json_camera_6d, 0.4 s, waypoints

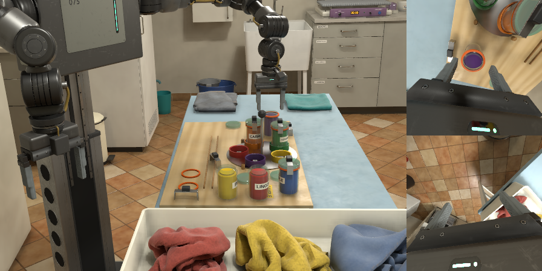R -309 99 1038, 3 93 36, 68 -29 68, 110. L 243 -105 1778, 3 93 36, -100 4 -2, 72. Base. Camera 1522, -4 -93 -36
{"right": {"position": [-0.309, 0.099, 1.038], "rotation": [-0.736, -0.220, 0.640, 0.676, -0.288, 0.679], "gripper": 0.110}, "left": {"position": [0.243, -0.105, 1.778], "rotation": [0.037, 0.356, -0.934, -0.999, 0.045, -0.023], "gripper": 0.072}, "base": [0.000, 0.000, 0.000]}

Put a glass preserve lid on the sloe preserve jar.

{"right": {"position": [-0.310, 0.099, 1.039], "rotation": [-0.736, -0.219, 0.640, 0.676, -0.288, 0.679], "gripper": 0.110}, "left": {"position": [0.192, -0.119, 1.817], "rotation": [0.037, 0.357, -0.933, -0.999, 0.044, -0.023], "gripper": 0.072}, "base": [0.000, 0.000, 0.000]}
